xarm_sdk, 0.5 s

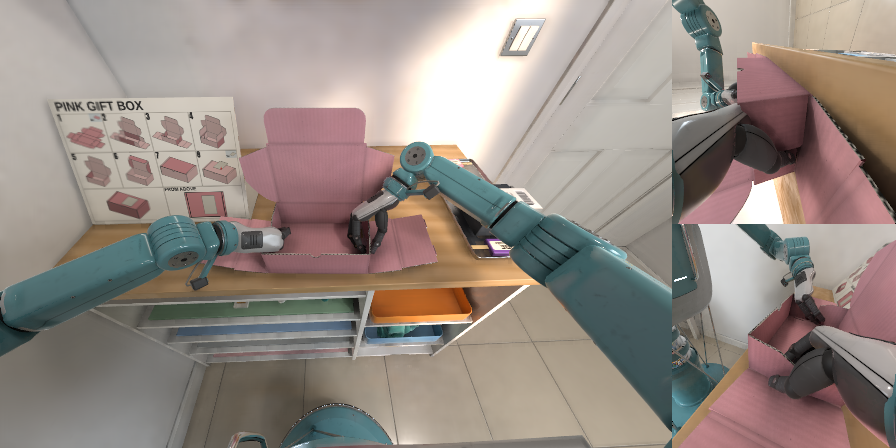R 476 -91 24, -51 3 -86, 5 100 0, 5, tips 18 36 124, 21 56 125, 3 56 124. L 522 129 21, 72 -4 -69, 5 100 -1, 0, tips 12 -39 124, 21 -50 125, 2 -51 124. Base. Camera 166 -4 452, 67 -3 -74, -4 -100 0
right.set_servo_cartesian([476.0, -90.6, 23.5, 180.0, -30.5, 177.2])
right.set_gripper_position(42)
right.move_thumb(18.4, 36.1, 123.8)
right.move_index(20.7, 56.0, 124.6)
right.move_middle(2.8, 55.7, 124.1)
left.set_servo_cartesian([522.1, 129.4, 20.5, -179.3, 46.4, 177.6])
left.set_gripper_position(0)
left.move_thumb(12.1, -38.8, 123.6)
left.move_index(21.5, -50.2, 125.0)
left.move_middle(1.6, -51.0, 124.2)
base.move(0.0, 0.0, 0.0)

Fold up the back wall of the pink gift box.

right.set_servo_cartesian([473.0, -91.1, 83.7, 179.8, -18.7, 176.9])
right.set_gripper_position(340)
right.move_thumb(15.4, 20.1, 123.8)
right.move_index(20.6, 72.9, 124.6)
right.move_middle(3.8, 73.7, 124.1)
left.set_servo_cartesian([520.3, 131.8, 7.9, -180.0, 47.2, 177.0])
left.move_thumb(19.5, -71.1, 106.9)
left.move_index(18.4, -29.1, 113.8)
left.move_middle(4.4, -41.0, 119.1)
base.move(-0.1, -0.1, 0.0)
